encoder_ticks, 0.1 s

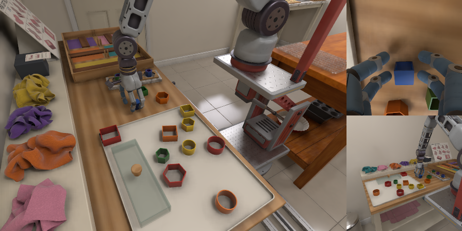R joints 10 47 108 0 25 71, 756 -89 868, -1 0 -100, 16 -99 0, 44, tips 18 -30 146, 18 30 146, -18 30 147, -18 -30 147. Torso joints 504. Base. Camera 914 527 1359, -37 -65 -67, -88 47 4
2157,2586,3272,2044,2338,2861,44,18,-30,146,18,30,146,-18,30,147,-18,-30,147,504,0,0,2048

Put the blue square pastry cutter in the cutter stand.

2157,2593,3271,2044,2330,2861,35,18,-25,146,18,24,146,-18,24,147,-18,-24,147,504,0,0,2048
